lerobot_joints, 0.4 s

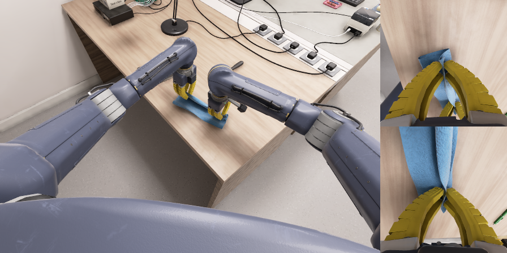R joints 54 14 -76 82 82 -109 41, 605 -35 764, 13 -8 -99, 85 -51 16, 1. L joints 50 13 -50 66 83 -118 -45, 677 127 780, 0 0 -100, 85 -52 0, 2. Camera 88 11 1470, 52 8 -85, 16 -99 0
{"right_j1.pos": 54.5, "right_j2.pos": 13.8, "right_j3.pos": -76.5, "right_j4.pos": 81.9, "right_j5.pos": 81.6, "right_j6.pos": -109.1, "right_j7.pos": 40.7, "right_grip.pos": 0, "left_j1.pos": 49.9, "left_j2.pos": 13.1, "left_j3.pos": -50.2, "left_j4.pos": 66.4, "left_j5.pos": 82.8, "left_j6.pos": -117.6, "left_j7.pos": -45.0, "left_grip.pos": 2}

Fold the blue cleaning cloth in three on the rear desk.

{"right_j1.pos": 54.4, "right_j2.pos": 13.8, "right_j3.pos": -76.5, "right_j4.pos": 81.2, "right_j5.pos": 80.2, "right_j6.pos": -108.2, "right_j7.pos": 39.9, "right_grip.pos": 0, "left_j1.pos": 50.2, "left_j2.pos": 13.0, "left_j3.pos": -50.2, "left_j4.pos": 66.2, "left_j5.pos": 82.8, "left_j6.pos": -117.7, "left_j7.pos": -45.0, "left_grip.pos": 4}
